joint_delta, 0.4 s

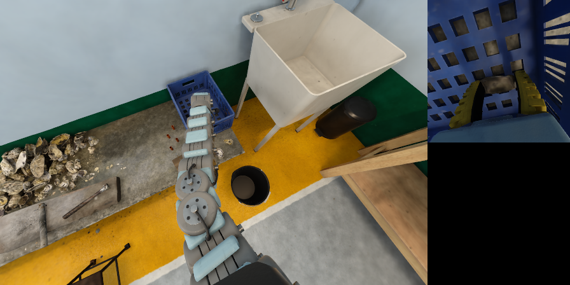R joints -8 22 15 2 12 -25 65, 730 -165 34, -1 0 -100, -100 -5 1, 61. Torso joints 8. Base. Camera 271 -23 902, 33 -15 -93, -41 -91 0

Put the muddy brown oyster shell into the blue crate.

R532500479496485510506511 B500500500
